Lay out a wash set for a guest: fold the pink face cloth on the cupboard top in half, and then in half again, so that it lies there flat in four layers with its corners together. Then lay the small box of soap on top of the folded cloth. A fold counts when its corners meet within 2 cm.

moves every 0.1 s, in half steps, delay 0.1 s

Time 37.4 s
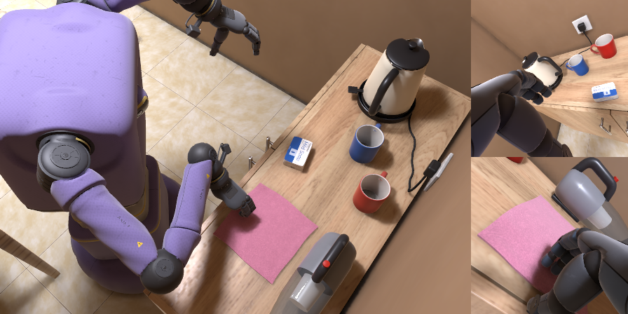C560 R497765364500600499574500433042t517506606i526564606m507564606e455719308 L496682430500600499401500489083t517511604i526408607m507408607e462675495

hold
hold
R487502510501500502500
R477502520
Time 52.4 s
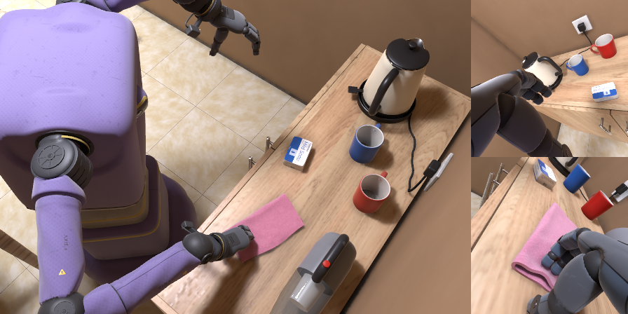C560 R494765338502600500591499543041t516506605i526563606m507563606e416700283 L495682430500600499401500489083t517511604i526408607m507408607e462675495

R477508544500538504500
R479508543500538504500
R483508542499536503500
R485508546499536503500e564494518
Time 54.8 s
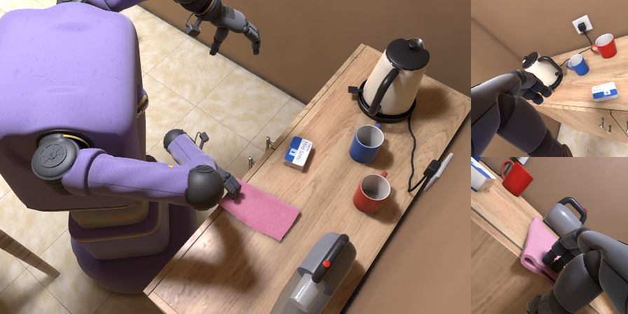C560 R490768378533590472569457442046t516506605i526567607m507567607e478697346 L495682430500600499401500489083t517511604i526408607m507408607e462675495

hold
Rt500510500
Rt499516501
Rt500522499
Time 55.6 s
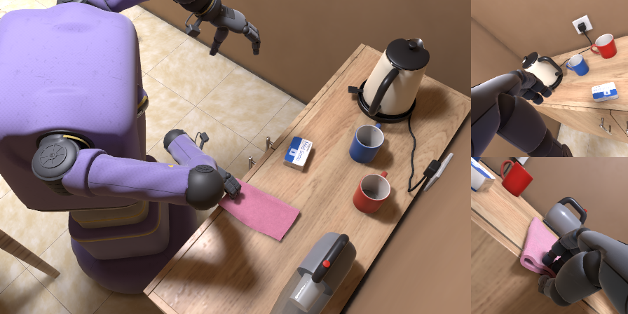C560 R490768378533590473569457442011t519541600i526567607m507567607e478697346 L495682430500600499401500489083t517511604i526408607m507408607e462675495

Rt504516492
hold
hold
Rt501506496
hold
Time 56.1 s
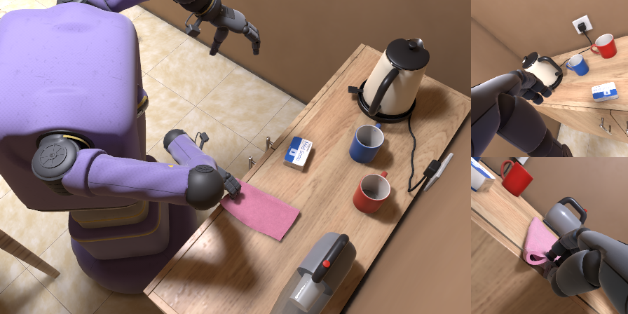C560 R490768378533590473569457442000t521552595i526568607m507568607e478697346 L495682430500600499401500489083t517511604i526408607m507408607e462675495

hold
R505488493510500513500
R513472486518500522500
R517462481522502526500
R518460483522500526500
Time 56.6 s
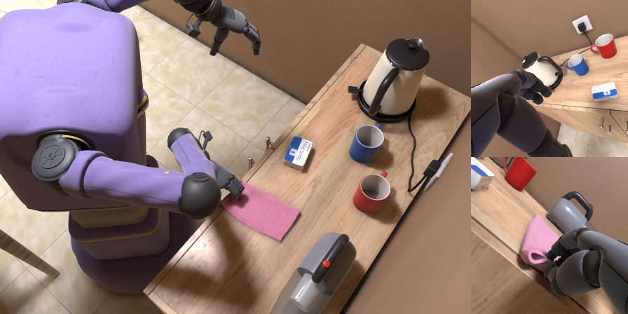C560 R492764376520596482574473438000t521553595i526567607m507567607e474690335 L496682430500600499401500489083t517511604i526408607m507408607e462675495

R520462483522500526500
R522468482522500526500e461470433
R525476479522500526500e460478435
R526480478524500525500e463490448
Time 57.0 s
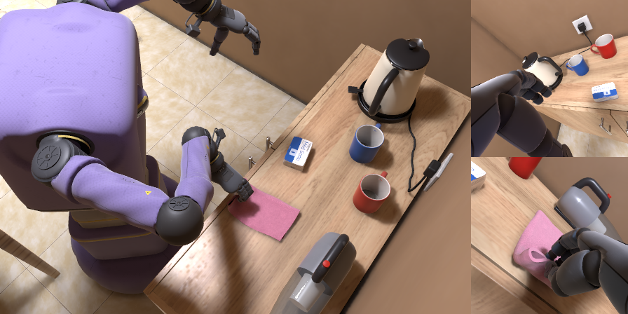C560 R497757372500600499577500436000t521553595i526567607m507567607e466683319 L495682430500600499401500489083t517511604i526408607m507408607e462675495

R526482478522500526500
R528482477521500525500
R527484475521500525500
R526482478520500523500
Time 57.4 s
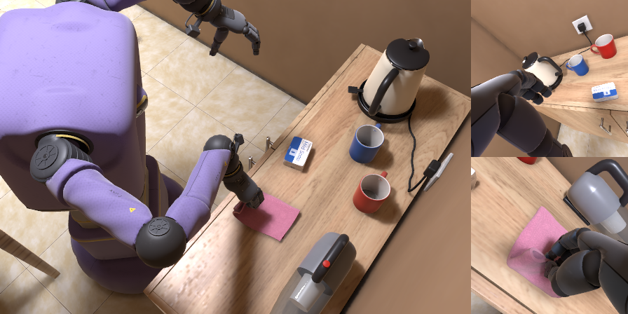C560 R503754367480597516574525438000t521553595i526567607m507566607e459683310 L496682430500600499401500489083t517511604i526408607m507408607e462674495

R514488487514500515500
hold
R498498501
hold
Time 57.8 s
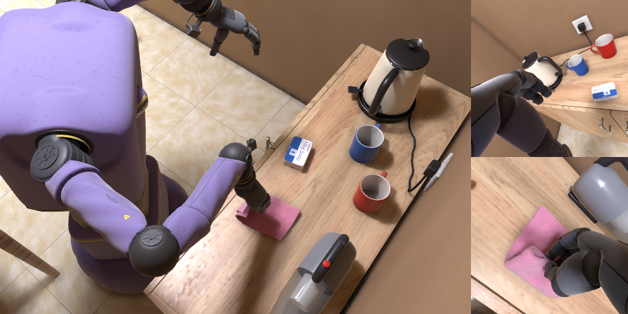C560 R505753365473594521572534440000t521553595i526567607m507566607e458684308 L496682430500600499401500489083t517511604i526408607m507408607e462674495

hold
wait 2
R525498492507494508500
R553498480513486518500
R567500475516482523500
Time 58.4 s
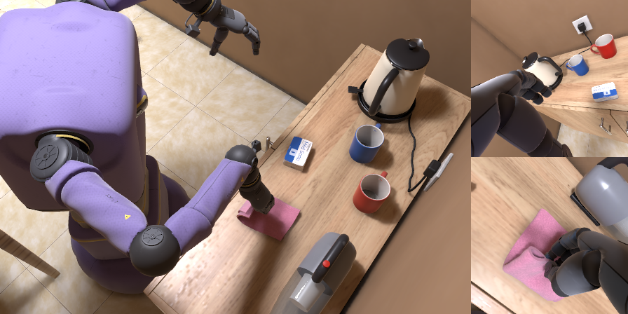C560 R511753363466591524572542445000t521553595i526566607m507566607e459685309 L495682430500600499401500489083t517511604i526408607m507408607e462674495

R568500477515482521500
R560504479513484518500
R551508477510488513500
R544512477506494506500
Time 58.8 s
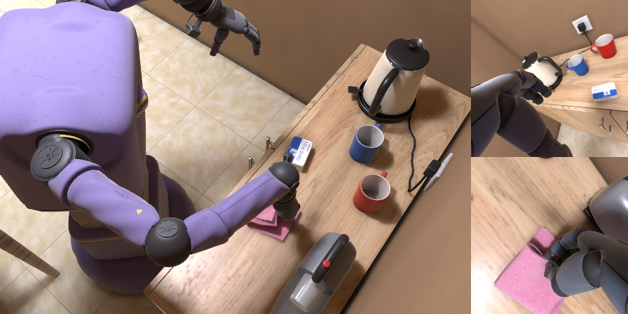C560 R524754358450582528571557458000t521553595i526566607m507566607e465689316 L496682430500600499401500489083t517511604i526408607m507408607e462674495

R538516478504496502500
R530516480
R525514483
R513508490
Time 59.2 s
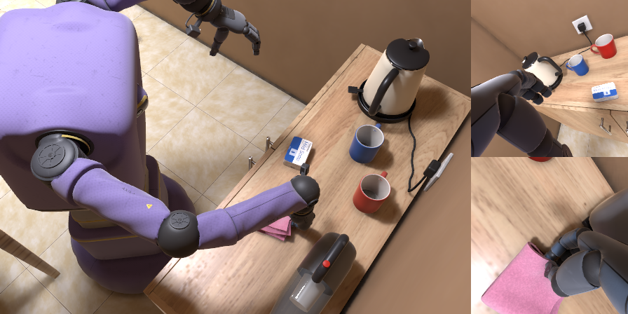C560 R532758353448581529571559461000t521553595i526566607m507566607e468693321 L496682430500600499401500489083t517511604i526408607m507408607e462674495

hold
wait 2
R498496501
hold
R490498499498506501500
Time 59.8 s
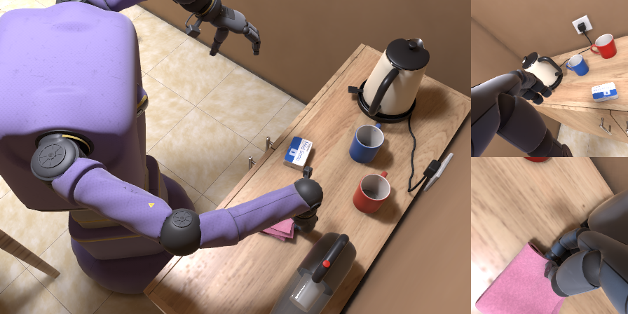C560 R532759353449581528571559461000t521553595i526566607m507566607e468694321 L496682430500600499401500489083t517511604i526408607m507408607e462674495

R482502497498512501500e495494491
R483500498500510500500
R491498501
hold
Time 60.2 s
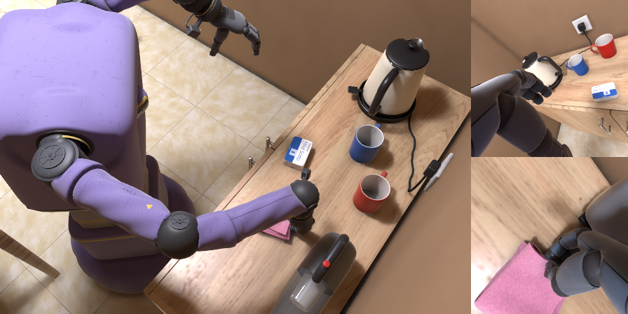C560 R530759352450581531568559456000t521553595i526566607m507566607e467693318 L496682430500600499401500489083t517511604i526408607m507408607e462675495

hold
Rt499493504i500495500m500495500
Rt495456511
R498496501t495450509i500495499m500495499
Rt496450504m500498499
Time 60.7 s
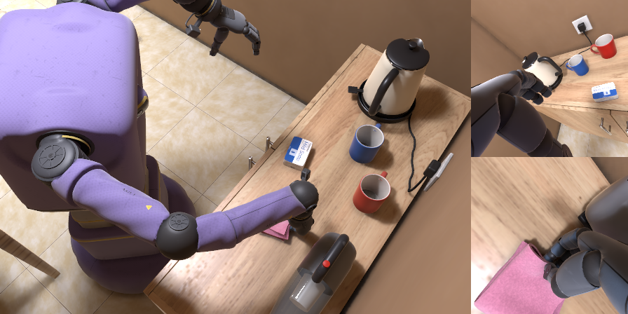C560 R530759352450581531568559456013t518534603i526563607m507563607e467693319 L496682430500600499401500489083t517511604i526408607m507408607e462675495

Rt499487501i500500499m500501500
Rt500507500i500501500
Rt501515500
Ri500501500
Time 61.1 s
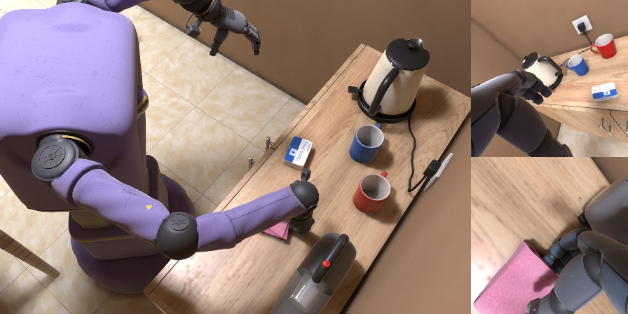C560 R530759352450581531568559456037t516510606i526562606m507562606e467693319 L496682430500600499401500489083t517511604i526408607m507408607e462675495

hold
hold
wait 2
R498496501
R500496500
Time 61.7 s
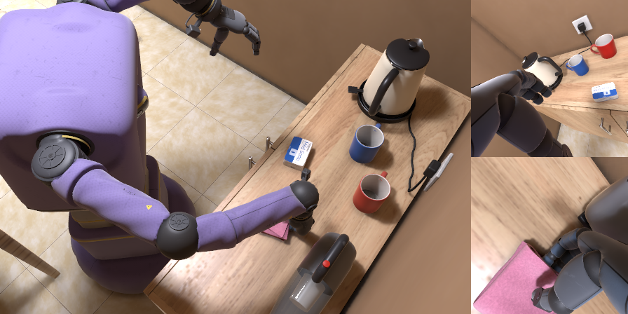C560 R530759352450581531568559456030t517517605i526563606m507563606e467693319 L496682430500600499401500489083t517511604i526408607m507408607e462675495

R500496500499500498500
R502492499494500490500
R503484498489500481500
R502474499484500477500
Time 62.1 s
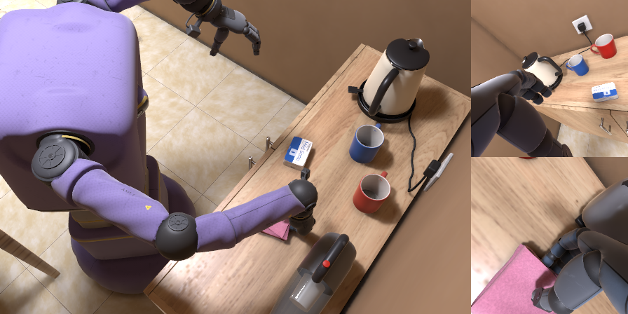C560 R532758351456586528572552454030t517517605i526563606m507563606e466691317 L496682430500600499401500489083t517511604i526408607m507408607e462675495

R499470498483500475500
R498462501482500473500
R495454503482500473500
R493450504483500475500e485468490
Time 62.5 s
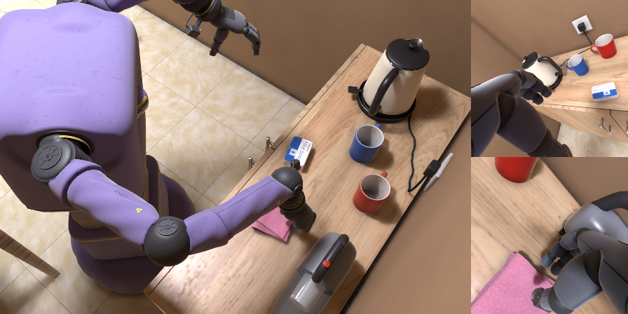C560 R532751351474595516580530449030t517517605i526563606m507563606e462685313 L496682430500600499401500489083t517511604i526408607m507408607e462675495

R493450504486500476500e491468496
R495464503491500484500e495482499
hold
hold
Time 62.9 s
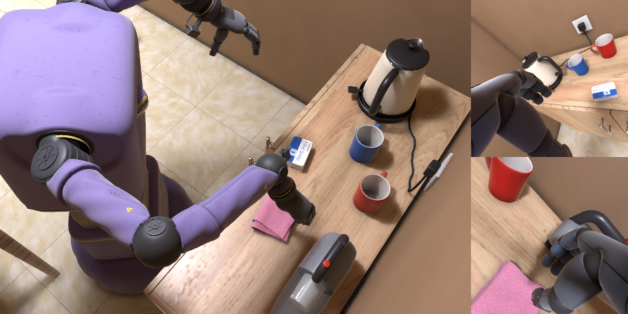C560 R532744351486599509583517447030t517517605i526563606m507563606e460681312 L496682430500600499401500489083t517511604i526408607m507408607e462675495

hold
R502496531498498497500t500496500i500505500m500505500
R507494560496494493500t500484500i500516500m500516500
R512494581493492492500t500474500i500527500m500522501
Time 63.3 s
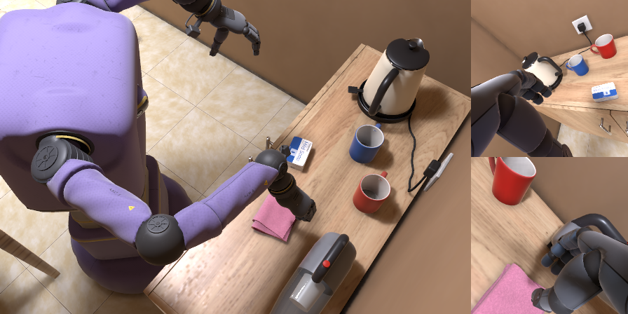C560 R533744357488599507584514448039t517513605i526568607m507568607e462681315 L495682430500600499401500489083t517511604i526408607m507408607e462675495

R515494589494492490500t500476499i500524500m500521500e538492561
R516494595493492488500m500515499e540492572
R515494598493492488500e537496576
R515500598494492490500e535502579
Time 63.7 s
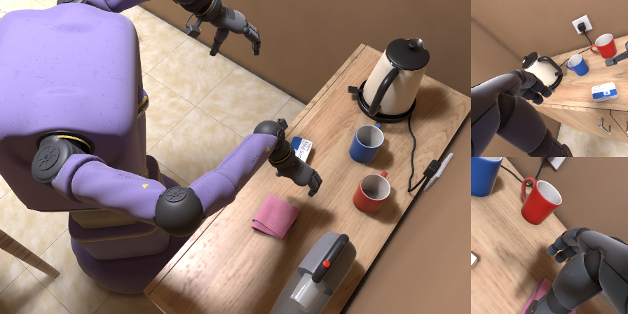C560 R537743377496600502588505453083t517490605i526591607m507591607e470679330 L496682430500600499401500489083t517511604i526408607m507408607e462675495

R516506595497492490500m500501500
R514520587
R513528578499498498500
R511528566499500498500
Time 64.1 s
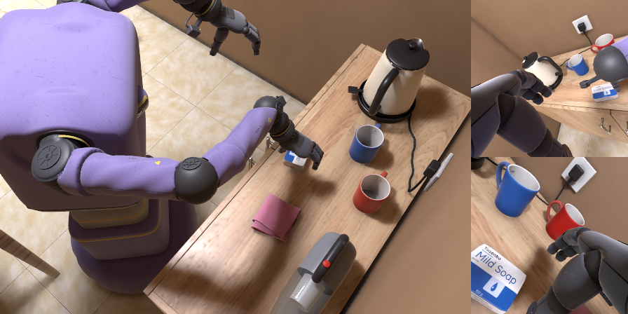C560 R540748396499600500590500456083t517489604i526592607m507592607e476683346 L496682430500600499401500489083t517511604i526408607m507408607e462675495

R507522552
R502510527
R500502507
hold
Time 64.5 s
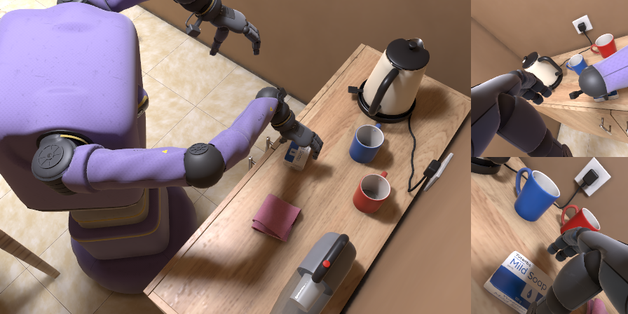C560 R542751403500600499590500456083t517489604i526592607m507592607e478686353 L495682430500600499401500489083t517511604i526408607m507408607e462675495

hold
hold
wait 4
R505508509
R509522516e504514530
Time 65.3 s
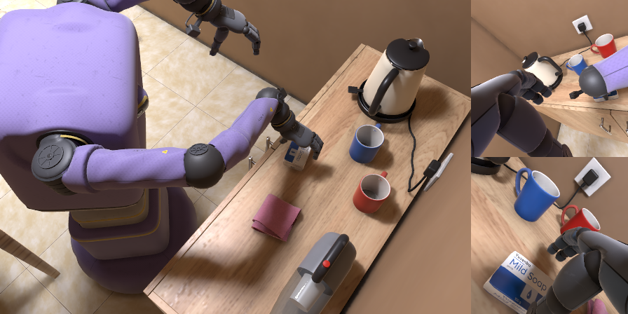C560 R542752404500600500590500456083t517489604i526592607m507592607e478687354 L495682430500600499401500489083t517511604i526408607m507408607e462675495

R505534513e504522527
R499538505
R496540500
R496534500
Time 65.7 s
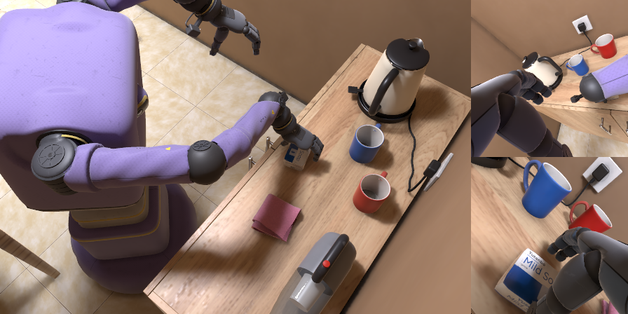C560 R543761405500600499590500456083t517489604i526592607m507592607e478691357 L496682430500600499401500489083t517511604i526408607m507408607e462674495

R498518501
hold
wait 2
Rt500511501i500488500m500488500
hold
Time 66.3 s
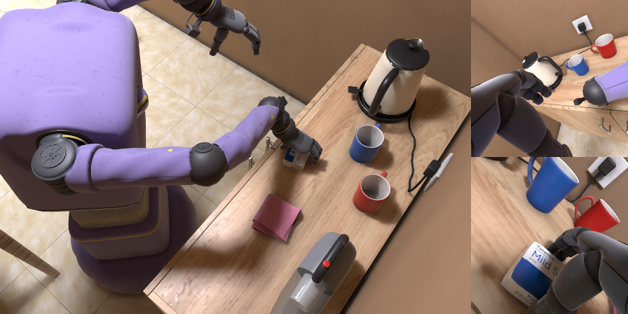C560 R543763406500600499590500456083t517489604i526592607m507592607e479693358 L495682430500600499401500489083t517511604i526408607m507408607e462674495

Rt500514501i500489500m500489500
Rt500509501i500489500m500489500
Rt500501500i500497500m500497500
Rt500507500i500496500m500498500
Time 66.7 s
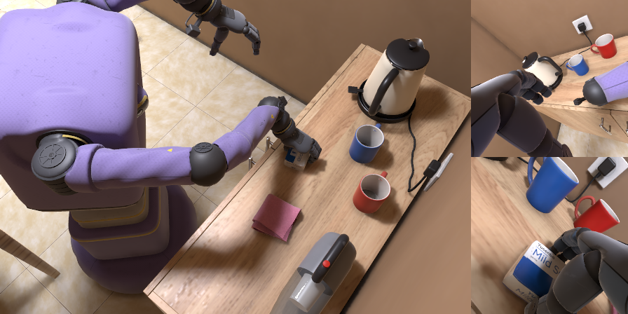C560 R543763406500600499590500456059t517503606i526578607m507578607e479693358 L496682430500600499401500489083t517511604i526408607m507408607e462674495

Rt500519499i500491499m500496499
Rt501529497i500483497m500492499
Ri500482497m500491499
Rt502527496i500480497m500488499
Ri500480497
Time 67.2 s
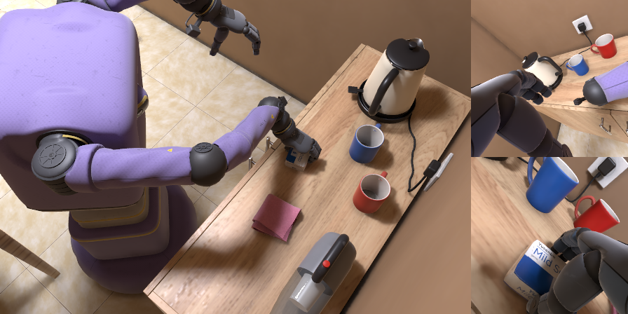C560 R543763405500600499590500456056t517506606i526577607m507577607e479693358 L496682430500600499401500489083t517511604i526408607m507408607e462674495

hold
hold
R497476499
R497452499
R495436491500502500500
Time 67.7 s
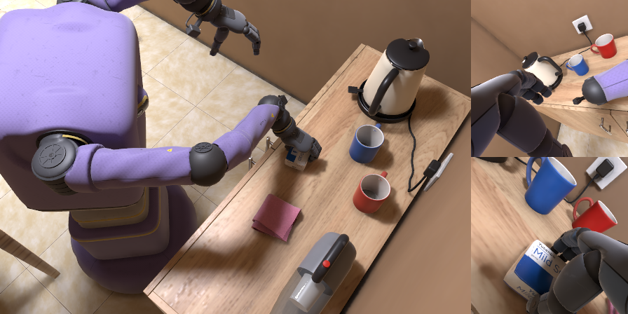C560 R543759405500600499590500456055t517506606i526577607m507577607e478691357 L496682430500600499401500489083t517511604i526408607m507408607e462674495

R487434478e495462475
R476450451500504500500e489458453
R465470428500506500500
R459484413500508500500
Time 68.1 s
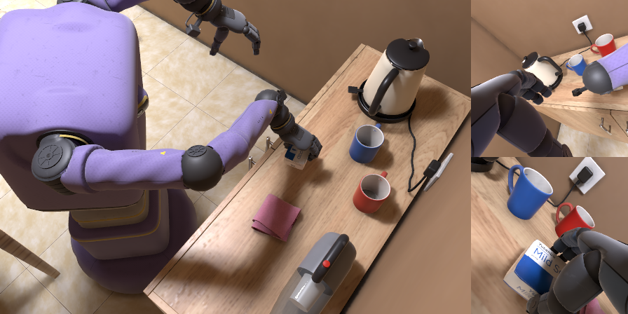C560 R539748395500600500589499453055t517506606i526577607m507577607e476682346 L495682430500600499401500489083t517511604i526408607m507408607e462674495

R455494406500508500500
R454496404500508500500
R455496406500506500500e464490422
R457496410499506503500
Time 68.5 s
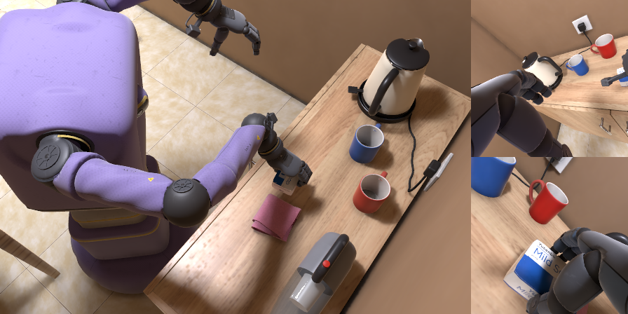C560 R530748374501600500586499449055t517506606i526577607m507577607e469680326 L496682430500600499401500489083t517511604i526408607m507408607e462674495

R461496416499506503500
R466498430500506500500
R473496446500506500500
R483496471
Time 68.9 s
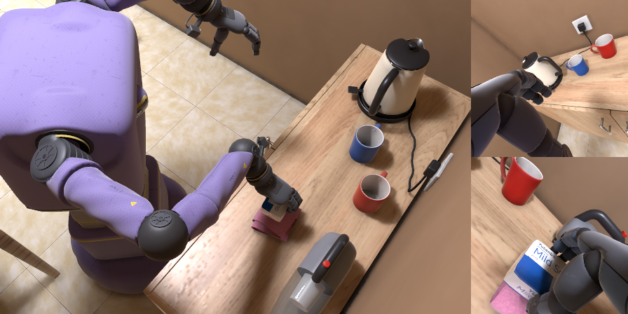C560 R523748358500600500583500445055t517506606i526577607m507577607e460680312 L496682430500600499401500489083t517511604i526408607m507408607e462674495

hold
R498496501
hold
R498498501
R500510496
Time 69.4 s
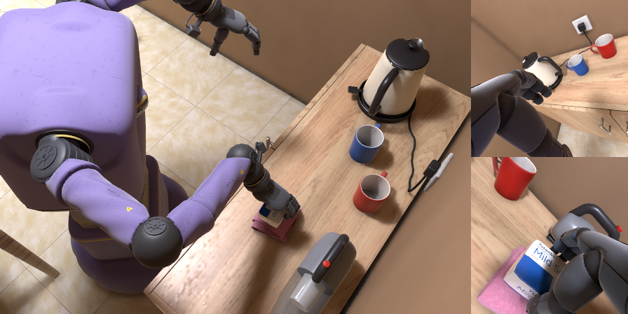C560 R522748357500600500583500444055t517506606i526577607m507577607e459680311 L496682430500600499401500489083t517511604i526408607m507408607e462674495

R504524491
R503530494
R500528500
R498524501
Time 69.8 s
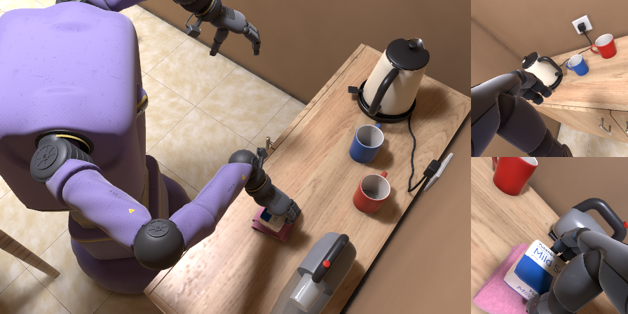C560 R523754355499600500583500444055t517506606i526577607m507577607e460684311 L496682430500600499401500489083t517511604i526408607m507408607e462674495

R498518501e505522501
R497510502t500527496e505522501
Re503508501
hold
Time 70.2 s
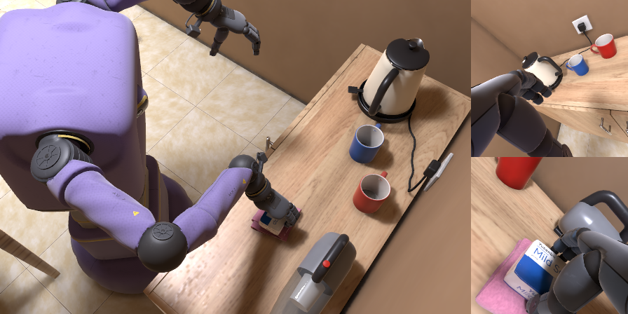C560 R523758355499600500583500444055t517506606i526577607m507577607e461687311 L496682430500600499401500489083t517511604i526408607m507408607e462675495

hold
hold
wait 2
R498498504
hold
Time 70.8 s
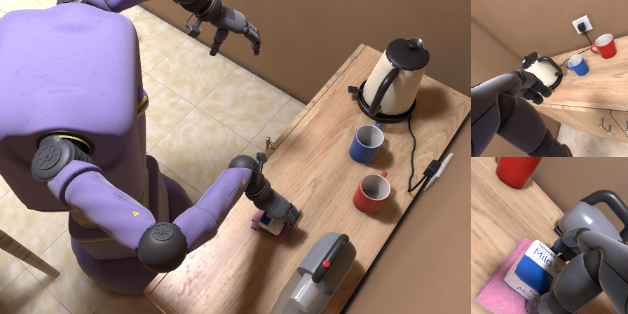C560 R523758355500600500583500444055t517506606i526577607m507577607e461687311 L495682430500600499401500489083t517511604i526408607m507408607e462675495

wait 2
Rt500514499i500490499m500494500
Rt501500500i500501500m500500499
Rt500498500i500502500m500502500
Rt500496500i500504500m500504500
Rt500489499i500510500m500509500
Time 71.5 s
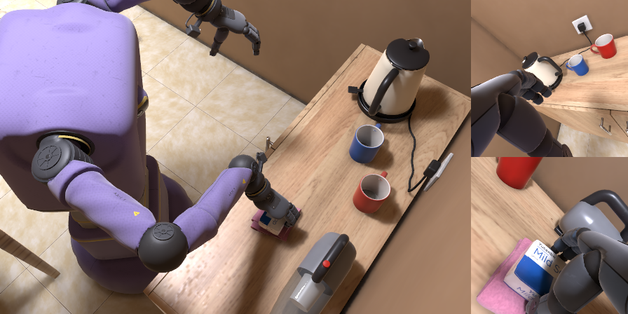C560 R523758355500600500583500444061t517503606i526580606m507580606e461687311 L496682430500600499401500489083t517511604i526408607m507408607e462675495

Rt500485498i500514500m500515500
R498496501t500489499i500509500m500510500
Rm500504500
hold
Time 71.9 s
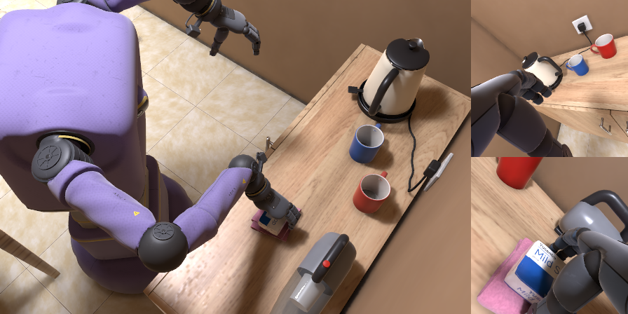C560 R523758355500600500583500444083t516490604i526591607m507591607e461687311 L496682430500600499401500489083t517511604i526408607m507408607e462675495

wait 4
R497494502
R497486502
R498476501
R498462501
